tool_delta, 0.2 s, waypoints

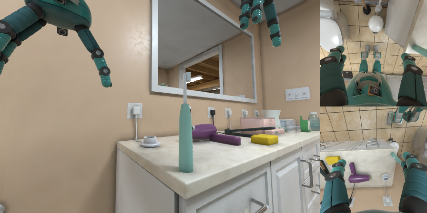R 248 -200 300, 0 100 0, -84 0 -54, 126, tips 0 -75 146, 12 74 147, -12 74 147. L -168 -71 213, 0 100 0, 84 0 54, 126, tips 0 75 145, 12 -74 147, -12 -74 147. Camera 123, 0 -7 100, 100 0 0

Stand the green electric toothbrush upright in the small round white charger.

R497504510500500500484t500512500i500488500m500488500
